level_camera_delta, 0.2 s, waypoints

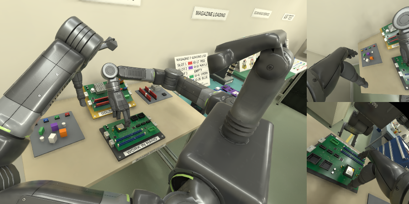R -65 536 571, 0 100 0, 60 0 -80, 96, tips 16 -11 123, 22 105 125, 6 101 126, -10 40 66, -21 39 59. L -207 315 413, 1 100 0, 81 0 -58, 96, tips 15 12 123, 21 -106 124, 4 -106 125, -13 -107 122, -28 -104 102. Camera 638, 10 59 80, 99 -16 0

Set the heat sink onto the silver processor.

R500500500500500500499t499500500i501501500m500505500r500500500l500500500 L500500500500500500500
